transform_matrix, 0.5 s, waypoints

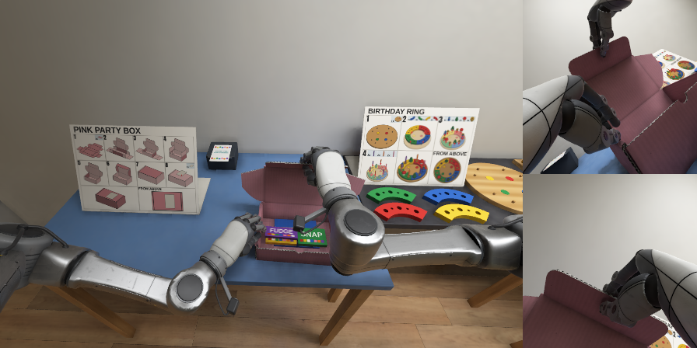R 575 -115 1069, 79 16 -59, 61 -5 79, 0, tips 18 44 133, 25 58 136, 7 58 136, -12 58 132. L 489 9 900, 61 -42 -67, -55 38 -74, 3, tips 17 -42 134, 25 -61 136, 7 -61 136, -11 -61 132. Base. Head 0 41. Camera 137 0 1426, 75 0 -66, 0 -100 0
right matrix: -0.097 0.607 0.789 0.575 0.987 -0.047 0.157 -0.115 0.132 0.794 -0.594 1.069; gripper: 0.000; thumb: 0.018 0.044 0.133; index: 0.025 0.058 0.136; middle: 0.007 0.058 0.136; ring: -0.012 0.058 0.132
left matrix: -0.561 -0.554 0.615 0.489 -0.828 0.377 -0.415 0.009 -0.002 -0.742 -0.671 0.900; gripper: 0.003; thumb: 0.017 -0.042 0.134; index: 0.025 -0.061 0.136; middle: 0.007 -0.061 0.136; ring: -0.011 -0.061 0.132
base: 0.000 0.000 0.000
head: 0.001 0.722

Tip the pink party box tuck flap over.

right matrix: -0.102 0.584 0.805 0.575 0.986 -0.047 0.159 -0.115 0.131 0.810 -0.571 1.068; thumb: 0.018 0.057 0.128; index: 0.023 0.047 0.132; middle: 0.006 0.051 0.133; ring: -0.011 0.053 0.131
left matrix: -0.561 -0.555 0.614 0.490 -0.828 0.377 -0.415 0.008 -0.001 -0.741 -0.671 0.901; gripper: 0.005; thumb: 0.017 -0.040 0.134; ring: -0.011 -0.061 0.131
